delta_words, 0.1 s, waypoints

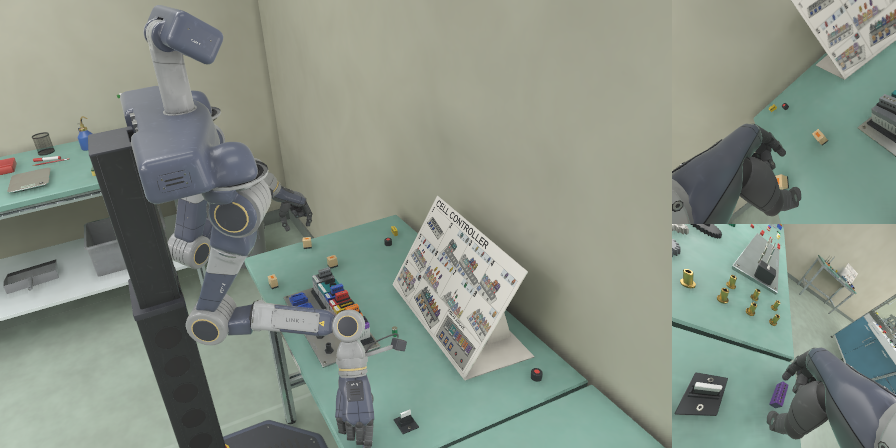R -28 964 805, 0 100 0, 1 0 -100, 32, tips 15 14 124, 15 79 125, 6 44 74, -10 40 66, -21 39 59. L -201 844 1531, 0 100 0, -95 0 -30, 32, tips 15 -14 124, 15 -79 126, 6 -43 74, -10 -40 66, -22 -39 59. Base. Camera 986, -5 49 87, 100 9 0

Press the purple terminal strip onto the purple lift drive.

R up 1 ccw 1 close 3t500504500i500496500m500500500r500500499l500500500 L right 0 tipaway 0 open 1t500500500i500500500m500500500r500500500l500500500 B501500500
